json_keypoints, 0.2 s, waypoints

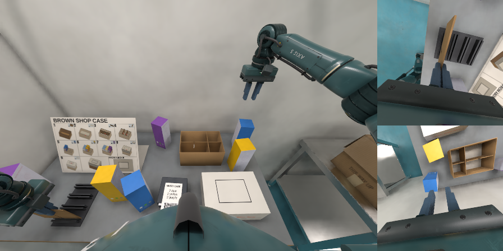R 588 -256 384, -1 0 -100, -1 100 0, 26. L 239 472 141, 0 0 -100, 100 -2 0, 2. Base. Head 0 42. Camera 113 0 647, 74 0 -67, 0 -100 0
{"right": {"points": [589.1, -256.8, 504.2, 588.4, -279.1, 384.1, 588.1, -233.4, 384.3]}, "left": {"points": [238.6, 472.3, 260.8, 249.6, 471.8, 140.8, 227.8, 472.3, 140.8]}, "base": [0.0, 0.0, 0.000], "head": [0.000, 0.731]}

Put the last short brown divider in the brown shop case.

{"right": {"points": [588.8, -257.4, 504.3, 588.1, -279.6, 384.1, 587.8, -233.9, 384.4]}, "left": {"points": [251.7, 452.9, 310.6, 261.1, 452.0, 190.5, 241.1, 453.5, 190.6]}, "base": [-0.2, 0.2, 0.000], "head": [0.002, 0.731]}
